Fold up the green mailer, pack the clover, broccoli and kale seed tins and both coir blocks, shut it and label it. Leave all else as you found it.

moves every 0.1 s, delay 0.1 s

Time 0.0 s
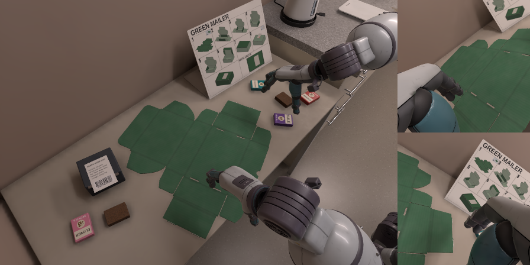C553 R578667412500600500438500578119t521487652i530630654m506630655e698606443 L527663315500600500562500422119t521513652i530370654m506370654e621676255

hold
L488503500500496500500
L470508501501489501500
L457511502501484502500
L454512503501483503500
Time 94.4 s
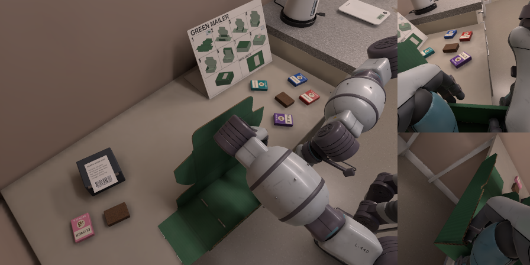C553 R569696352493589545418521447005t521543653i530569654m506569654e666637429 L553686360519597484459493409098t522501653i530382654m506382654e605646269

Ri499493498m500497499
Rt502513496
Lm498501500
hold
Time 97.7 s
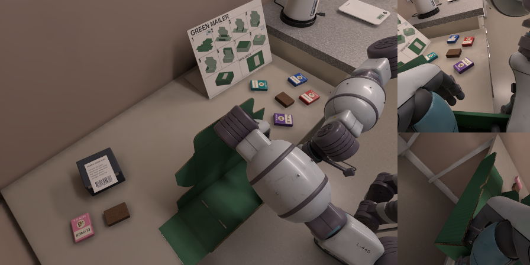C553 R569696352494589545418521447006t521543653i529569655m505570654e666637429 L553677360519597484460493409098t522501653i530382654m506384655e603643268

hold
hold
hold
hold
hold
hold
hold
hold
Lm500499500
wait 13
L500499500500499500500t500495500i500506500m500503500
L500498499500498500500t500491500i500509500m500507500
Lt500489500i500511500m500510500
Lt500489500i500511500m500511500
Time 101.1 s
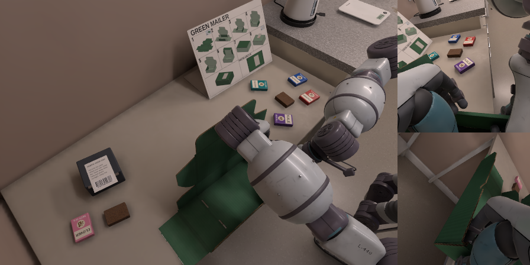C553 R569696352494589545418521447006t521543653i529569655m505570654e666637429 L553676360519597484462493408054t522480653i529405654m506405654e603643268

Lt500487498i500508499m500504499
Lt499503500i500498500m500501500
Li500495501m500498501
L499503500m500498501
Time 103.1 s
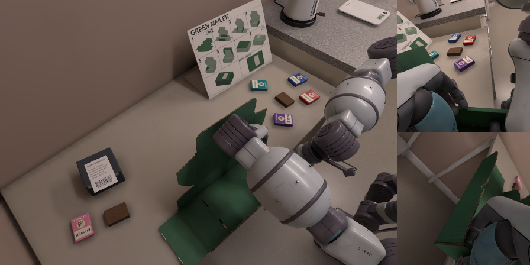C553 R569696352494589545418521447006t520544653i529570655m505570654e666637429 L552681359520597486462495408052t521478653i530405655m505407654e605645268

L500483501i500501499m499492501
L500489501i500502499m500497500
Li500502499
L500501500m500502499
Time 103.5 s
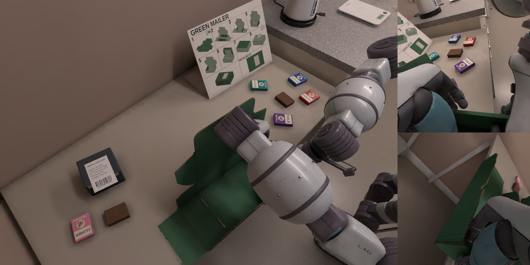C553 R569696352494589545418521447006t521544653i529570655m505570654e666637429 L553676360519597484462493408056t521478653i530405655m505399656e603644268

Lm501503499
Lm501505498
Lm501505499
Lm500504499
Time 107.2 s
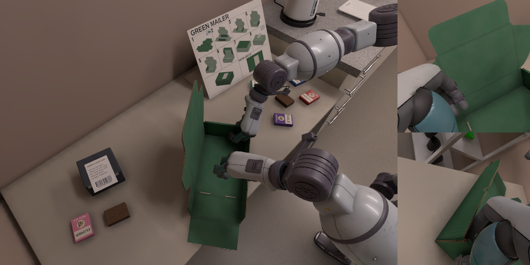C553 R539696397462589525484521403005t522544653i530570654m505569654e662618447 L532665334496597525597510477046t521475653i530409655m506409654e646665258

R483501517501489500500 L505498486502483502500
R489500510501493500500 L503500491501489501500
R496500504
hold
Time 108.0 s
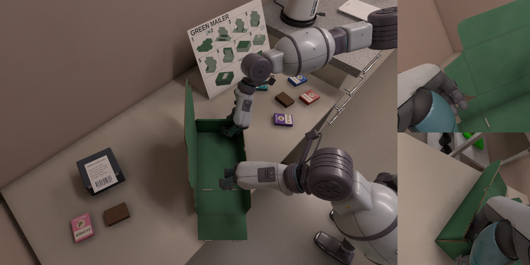C553 R533696403459589520498522402005t522544653i530570654m505569654e657617440 L533664329487596525599513500046t521475653i530409655m506409654e654670264

L500500501
Rt499512496
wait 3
R501500501 L500500501 B500500501
R501500503 L499500503500501500500 B500500503
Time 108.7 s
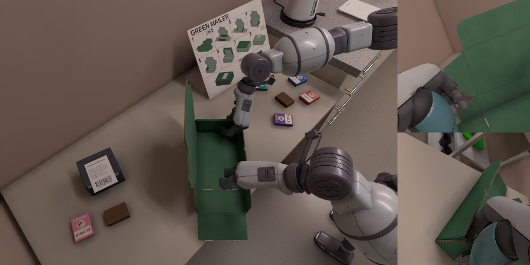C553 R533696403459589520499521402005t522544653i530570654m505569654e657617440 L533664329487596525599513500046t521475653i530409655m506409654e654670264

R501500505500501500500 L499500504 B500499504
R501500506 L499500505500501500500 B500499505
R502500507500501500500e502497506 L499499507500501500500 B501498506
R503500508500501500500 L498499509500502500500 B501498507
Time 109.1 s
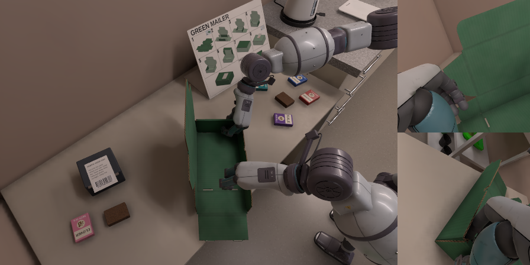C553 R533696403459589520499521402005t522544653i530570654m505569654e657617441 L534664329487596525599513500046t521475653i530409655m506409654e654670264

R502500509501502500500 L497500510500502500500 B501498509
R503501510501502500500 L497501511500502500500 B501498510
R503500511500502500500 L497500511500502500500 B501497511
R503500514500502500500 L497500513500503500500 B501497512
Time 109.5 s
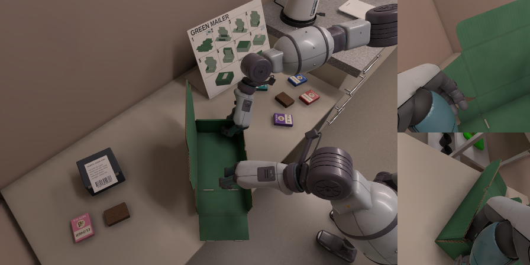C553 R533696403459589520499522402005t522544653i530570654m505569654e657616443 L533664329487596525599513499046t521475653i530409655m506409654e654670264

R503500514500503500500 L497500515500503500500 B502496514
R504500515500503500500 L496500516500503500500 B502496515
R504501517500503500500 L496500517500503500500 B502496515
R504501518500503500500 L496500517500503500500 B502496516
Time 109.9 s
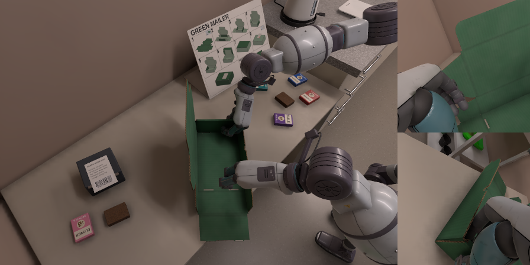C553 R533696404459589520499521402005t522544653i530570654m505569654e656617447 L533664329487596524599513499046t521475653i530409655m506409654e654670265

R505500518500503500500 L495499518500503500500 B502496518
R505500520500504500500 L495500520500504500500 B502495519
R505500520501504500500e507497516 L495500520500504500500 B502495519
R505500521501504500500e507497517 L495500521500504500500 B502495520
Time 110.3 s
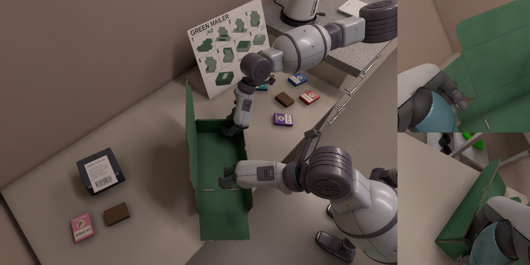C553 R533696404459589520498521402005t522544653i530570654m505570654e655617451 L533664329488596524599513499046t521475653i530409655m506409654e654670266

R506500522500504500500e509498517 L495499522501504500500 B502495521
R506501523500504500500 L495500523501505500500 B502494522
R506500524500504500500 L494500524500505501500 B503494522
R507501524500504500500t499513496m501498500 L494500525500505501500 B503494523
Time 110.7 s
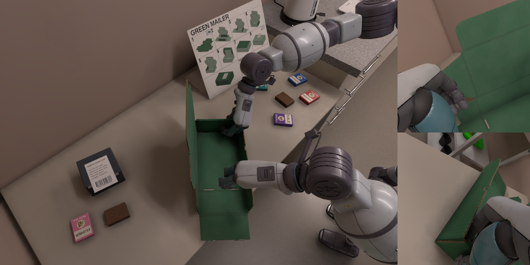C553 R533696404458589520499522402005t522544653i530570654m505569654e653616456 L533664329488596525599513499046t521475653i530409655m506409654e655670268

R506500525500505500500 L494500526500505500500 B503494524
R506500525500505500500 L494500525500505500500 B502494524
R506500526500505500500 L495500526500505500500 B503494524
R507500526500505500500e510497520 L494499526501505500500 B503494525
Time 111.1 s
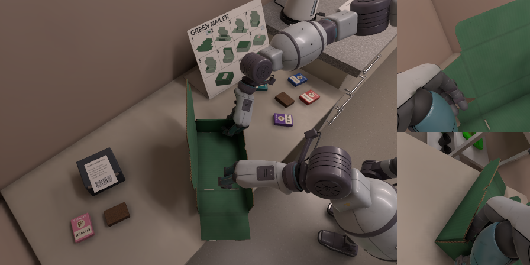C553 R533696404458589520498521402005t521544653i530570654m506570655e651617462 L533664329487596524599513499046t521475653i530409655m506409654e656669269

R507500527500505500500 L494500527500505500500 B503493526
R507500527500505499500 L493500527500505500500 B503493526
R507501527501505499500 L494500527500505500500 B503493525
R507500527501505500500 L494499527501505500500 B503494525
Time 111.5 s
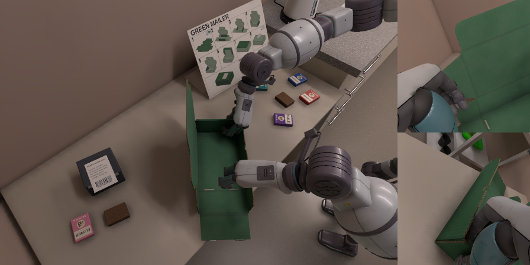C553 R533696404459589520498521402005t521544653i530570654m506570655e648616468 L533664329487596524599513499046t521475653i530409655m506409654e657669272

R507500526500505500500 L494501527500505500500 B503494526
R507500526500505500500 L493500527500505500500 B503493526
R507501527500505500500e510496520 L494499527500505500500 B502493526
R507500527500505500500 L494499527500505500500 B502493525
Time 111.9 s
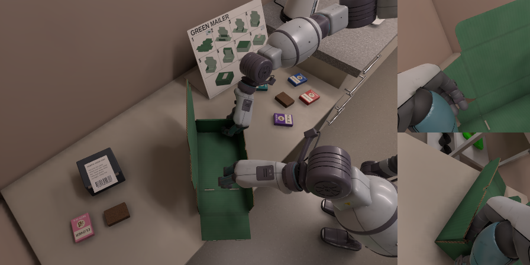C553 R533696404458589520498521402005t521544653i530570654m506570655e646617474 L533664329488596525599513499046t521475653i530409655m506409654e658669274

R507500527500505499500 L494500527500505501500 B503494525
R507501526500505499500 L494500527500505501500 B503494525
R506501526501505500500 L493500526501505500500 B503494525
R506500525501504500500 L493500525501505500500 B503494525
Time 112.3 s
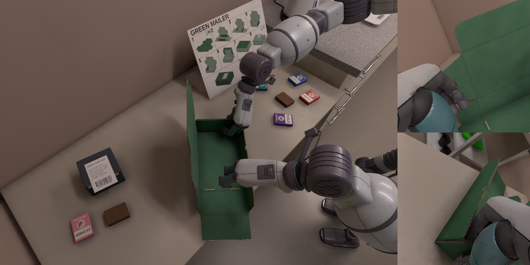C553 R533696404459589520498521402005t521544653i530570654m506570655e642615479 L533664330487596524599514499046t521475653i530409655m506409654e660668277

R507501525500504500500 L495500525500505500500 B503494524
R507501524500505500500 L495499525500505500500 B503494523
R506500524500505500500e509496519 L494500524500505500500 B502494523
R506500523500504499500 L494500523500504500500 B502494522
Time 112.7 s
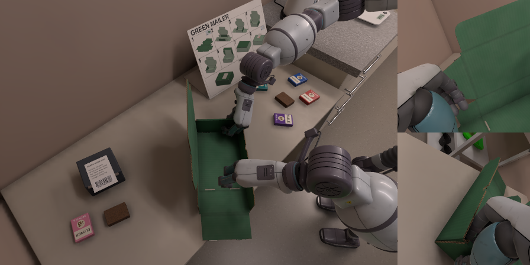C553 R533696404458589520498521402005t521544653i530570654m506570655e639615484 L533664330488596525599513499046t521475653i530409655m506409654e661668280

R505500522500504499500 L495500523500504500500 B502494522
R506500522500504500500 L495499522500504501500 B503495521
R505501521501504500500 L495500521500504500500 B503495520
R505501520501504500500 L495501520500504500500 B502495519
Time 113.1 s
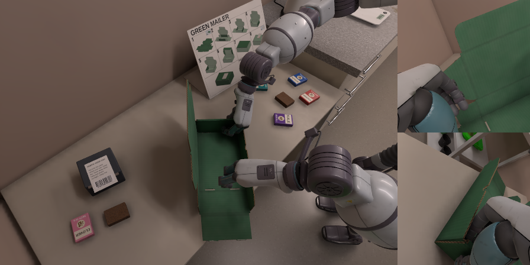C553 R533696404459589520498521402005t521544653i530570654m506570655e635614488 L533664329487596524599514499046t521475653i530409655m506409654e662668282

R504500518500504500500 L495499519501504500500 B502495518
R505500518500503500500 L496500518501504500500 B502496517
R505501517500503500500 L496500517500503500500 B502496516
R503501516500503499500 L496500515500503500500 B501496515
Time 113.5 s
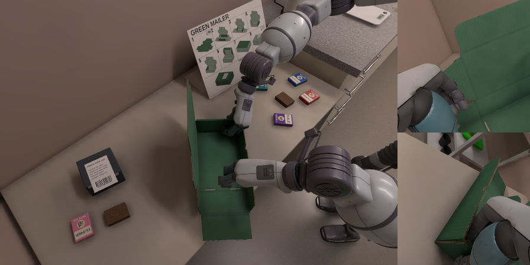C553 R533696404458589520499521402005t521544653i530570654m506570655e632614492 L533664330488596525599513499046t521475653i530409655m506409654e662667284

R503500515500503499500e505495510 L496500514500503500500 B501496514
R503500514501502500500 L497500513 B501497513
R503501513501502500500 L497500513500502500500 B502497512
R503501510500502500500 L497501512500502500500 B502497511
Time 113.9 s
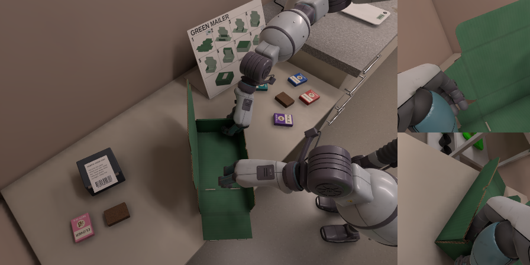C553 R533696404459589520499521402006t521544653i530570654m506570655e630613494 L533664329487596525599513499046t521475653i530409655m506409654e663667286

R502500509500502500500 L497500510500502500500 B501497510
R502501508 L498500508500502500500 B500498509
R502500507501501500500t501513496i500492498m500497498 L499499507 B501498507
R502500505500501500500 L499500505500501500500 B501499506
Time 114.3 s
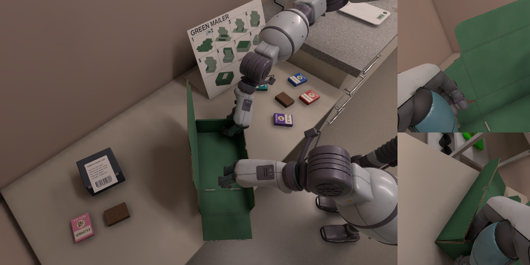C553 R533696404458589520499521402005t521544653i530570654m506570655e628613496 L533664329488596525599513499046t521475653i530409655m506409654e664666287

R500501505500501500500 L498500504500501500500 B501499504
R500501504 L498500503 B500499503
hold
L500500502 B500500501
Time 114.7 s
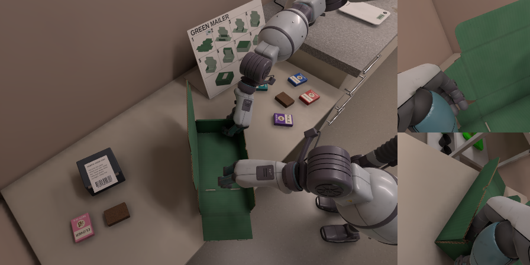C553 R533696404458589520499521402006t521544653i530570655m506570654e627613497 L533664329487596525599513499046t521475653i530409655m506409654e664666288

hold
hold
hold
hold
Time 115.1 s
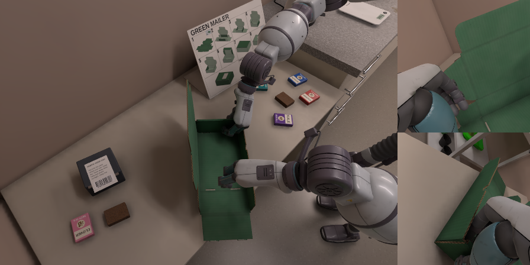C553 R533696404459589520499521402006t521543653i530570655m506570654e627613497 L533664329487596525599513499046t521475653i530409655m506409654e664666288

R500500500t500509497i499494498m500498499
Rt500503500i500498500m500499500
Rt500499500i500501500m500501500
hold
Ri500501500m500501500
Rt500500499i500501500m500502500
Rt500497500i500504500m500504500
Rt500493500i500510499m500508500
Rt500489500i500514499m500511500
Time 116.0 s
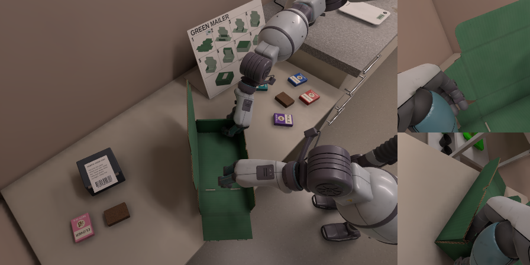C553 R533696404458589520499521402011t521541653i530572655m506572654e627612497 L533664329487596525599513499046t521475653i530409655m506409654e664666288

Rt500489500i500512500m500512500
Rt500489500i500510500m500512500
Ri500507500m500509500
Ri500504500
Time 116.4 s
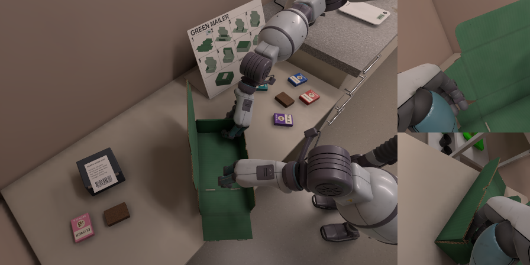C553 R533696404458589520499521402038t521529653i530587654m506586654e627612496 L533664329487596525599513499046t521475653i530409655m506409654e664666288

hold
hold
hold
R500485500
R500471500
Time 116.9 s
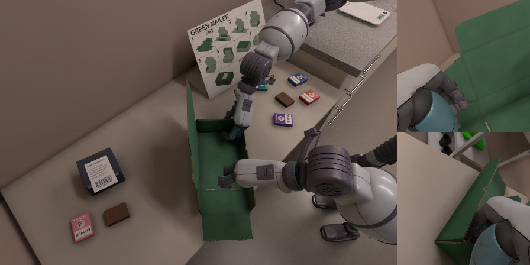C553 R533696404458589520499521402046t521525653i530591654m506591654e627612496 L533664329487596525599513499046t521475653i530409655m506409654e664666288

R499464499499501499500
R499471497499503497500
R495481492498507495500
R491489487497511492500
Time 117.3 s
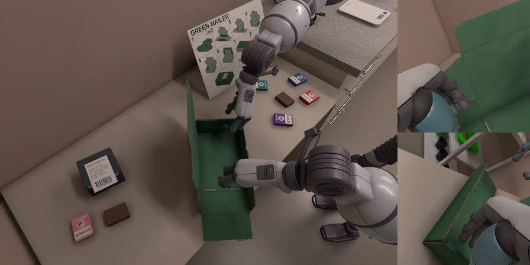C553 R533684403460590520497520402046t521525653i530591654m506591654e626608499 L533664329487596525599513499046t521475653i530409655m506409654e664666288

R490497484497513489500
R490498484497513489500e485498478
R490497484496514489500e487497478
R490496485496514490500
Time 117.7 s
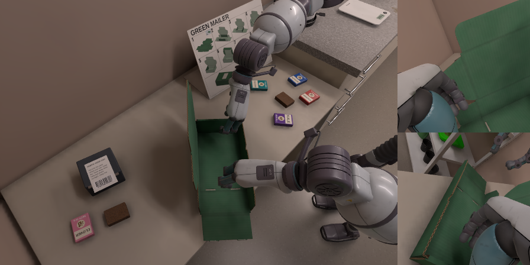C553 R529681397477595521483517403046t521525653i530591654m506591654e621607491 L533664329487596525599513499046t521475653i530409655m506409654e664666288

R490496485496514490500
R490499485496514489500
R490499484496514489500
R490498485496513490500
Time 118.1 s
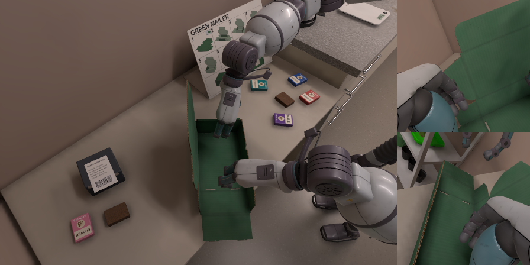C553 R526680391496598518466515407046t521525653i530591654m506591654e616607481 L533664329488596525599513499046t521475653i530409655m506409654e664666288

R490499485496513491500
R491502486497513491500
R494514485498509493500
R496527484499505496500
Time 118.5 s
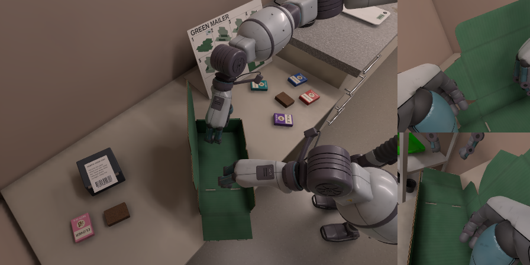C553 R523680384514598511451517414046t521525653i530591654m506591654e612608471 L533664329487596525599513499046t521475653i530409655m506409654e664666288

R499540483499502499500e499516478
R499540484
R500527491500500501500
hold
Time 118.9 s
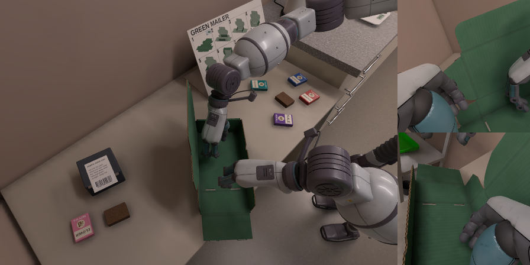C553 R522694377519598509448518417046t521525653i530591654m506591654e611614461 L533664329488596525599513499046t521475653i530409655m506409654e664666288

hold
hold
R501502500
hold
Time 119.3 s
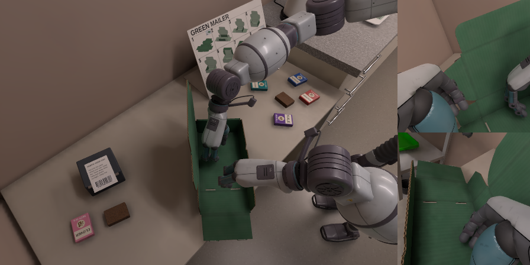C553 R522696377518598509448517417046t521525653i530591654m506591654e611615460 L533664329487596525599513499046t521475653i530409655m506409654e664666288

R500503501
R500509503500499500500
R501513504500498500500
R501514504500498500500
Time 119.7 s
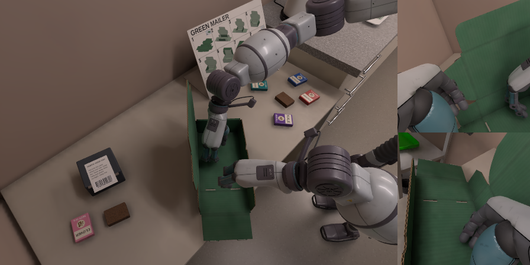C553 R522698377518598509448517416046t521525653i530591654m506591654e612616460 L533664329487596525599513499046t521475653i530409655m506409654e664666288

R501511503
R501509503
Rm500502502
hold
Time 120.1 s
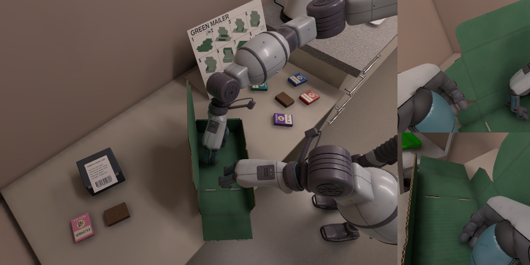C553 R522701378517598509449516415045t521525653i530591654m506590653e613617459 L533663329487596525599513499046t521475653i530409655m506409654e664666288

hold
Ri500501501m499503503 L488511483506499495500
L478524465512499490500
Rm499503503 L474532457515499488500
